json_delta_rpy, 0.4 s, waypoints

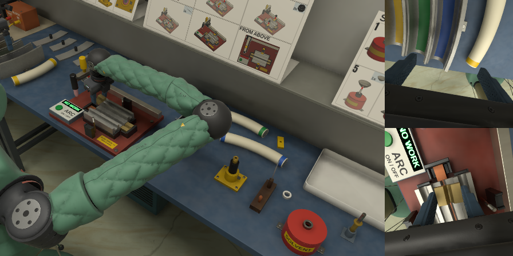R 572 97 116, 7 24 -97, 100 -4 6, 43. L 507 652 167, 0 0 -100, 0 -100 0, 110. Camera -112 -808 992, 62 40 -68, 60 -79 8

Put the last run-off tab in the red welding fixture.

{"right": {"position": {"x": -11.5, "y": 41.5, "z": -36.0}, "rotation": {"roll": 1.1, "pitch": 3.3, "yaw": 5.0}, "grip": 0.34}, "left": {"position": {"x": 0.1, "y": -0.3, "z": -0.1}, "rotation": {"roll": 0.0, "pitch": 0.0, "yaw": 0.8}}}
